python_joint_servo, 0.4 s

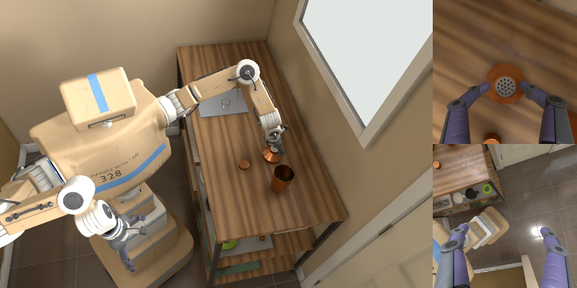R joints 135 24 -93 92 -84 40 -148, 386 -127 1216, 11 28 -95, 70 -71 -13, 126, tips 0 -74 146, 0 74 147. L joints -34 126 -4 100 -51 3 -63, 306 630 941, 1 34 -94, 100 -3 0, 51, tips 0 34 146, 0 -34 146. Torso joints 524. Base. Camera 748 -218 2182, -41 42 -81, 65 76 7
right.servo_j([2.354, 0.414, -1.626, 1.597, -1.460, 0.697, -2.587])
right.gripper.move(0.126)
right.move_thumb(0.000, -0.074, 0.146)
right.move_index(0.000, 0.074, 0.147)
left.servo_j([-0.593, 2.191, -0.078, 1.754, -0.884, 0.050, -1.106])
left.gripper.move(0.051)
left.move_thumb(0.000, 0.034, 0.146)
left.move_index(0.000, -0.034, 0.146)
torso.move(0.524)
base.move(0.000, 0.000, 0.000)

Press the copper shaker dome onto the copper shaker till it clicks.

left.gripper.move(0.039)
left.move_thumb(0.000, 0.028, 0.146)
left.move_index(0.000, -0.027, 0.146)
